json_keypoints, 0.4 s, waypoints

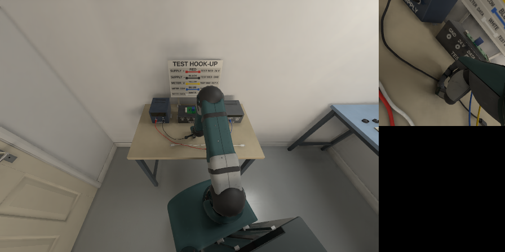R 574 -90 -4, 0 0 -100, 98 -19 0, 0, tips 18 40 107, 19 52 108, 7 44 63. Base. Head -20 50. Camera 12 146 840, 61 -22 -76, -34 -94 0
{"arm": {"points": [574.2, -89.5, 116.3, 564.5, -87.9, -3.7, 584.2, -91.8, -3.7], "thumb": [17.7, 39.6, 107.1], "index": [19.1, 52.1, 107.9], "middle": [6.6, 44.2, 63.3]}, "base": [0.0, 0.0, 0.000], "head": [-0.348, 0.866]}

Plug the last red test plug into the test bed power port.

{"arm": {"points": [587.6, -40.6, 116.4, 581.1, -27.4, -3.1, 600.6, -31.8, -3.0], "thumb": [19.8, 56.3, 95.8], "index": [22.4, 37.4, 97.4], "middle": [6.6, 44.6, 63.2]}, "base": [0.1, 0.0, 0.000]}
